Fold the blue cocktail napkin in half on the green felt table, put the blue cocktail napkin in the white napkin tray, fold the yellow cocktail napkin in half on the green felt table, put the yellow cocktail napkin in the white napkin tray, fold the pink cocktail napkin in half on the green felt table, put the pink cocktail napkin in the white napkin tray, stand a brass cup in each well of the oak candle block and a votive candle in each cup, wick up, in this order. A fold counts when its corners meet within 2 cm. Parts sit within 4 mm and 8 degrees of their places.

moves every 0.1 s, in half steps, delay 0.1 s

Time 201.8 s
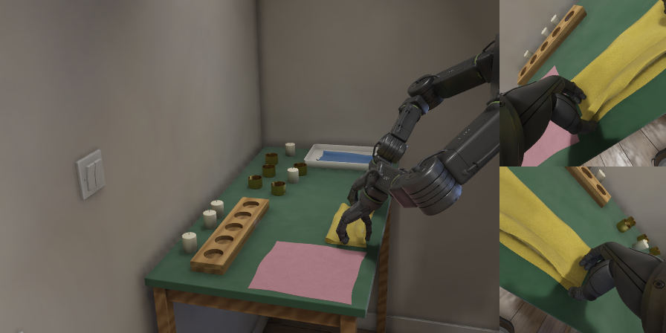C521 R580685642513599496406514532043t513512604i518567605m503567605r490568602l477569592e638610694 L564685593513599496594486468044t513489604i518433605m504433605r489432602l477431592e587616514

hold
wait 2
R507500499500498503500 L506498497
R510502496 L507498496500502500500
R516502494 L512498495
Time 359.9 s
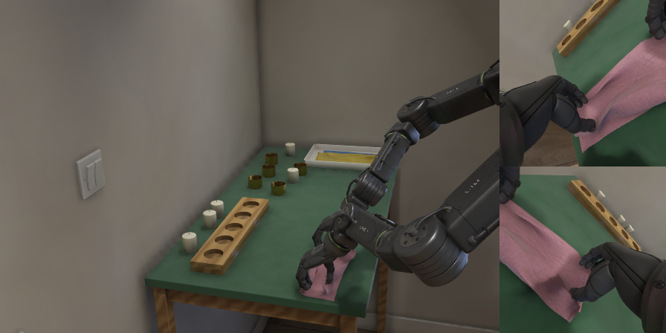C521 R545686579503600499406503533046t511511604i518568605m504571605r489572602l476545592e612611625 L530686538503600499595497468033t511487605i517442606m503441605r490438603l476445591e570622460

Li500490500m500490500r499490500
Li501491500m500491500
Li501492499
hold
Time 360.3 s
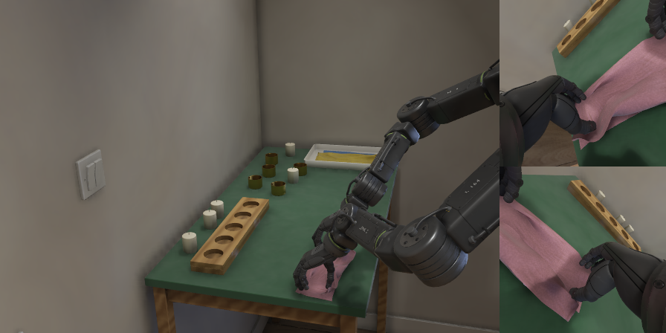C521 R545686579503600499406503533046t511511604i518568605m504571604r489572602l476545592e612611625 L530686538503600499595497468045t511489604i517432606m503431605r489428603l476445591e570622460

hold
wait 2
Rt498491500
Rt497488501
Rt497486500
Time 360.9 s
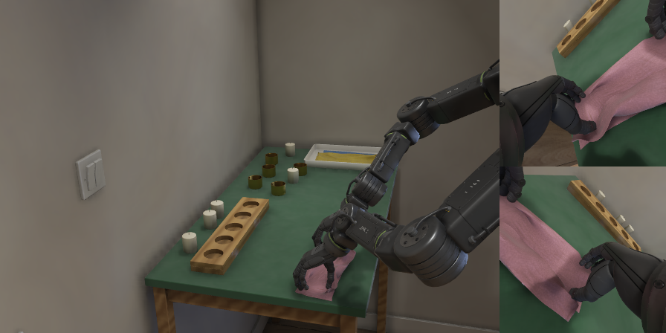C521 R545686579503600499406503533047t510509604i518568605m504571604r489572602l476545592e612611625 L530686538503600499595497468047t511489604i518428605m503430605r489427603l476445591e570622460

Rt498486498
Rt498486496
Rt498489497
hold
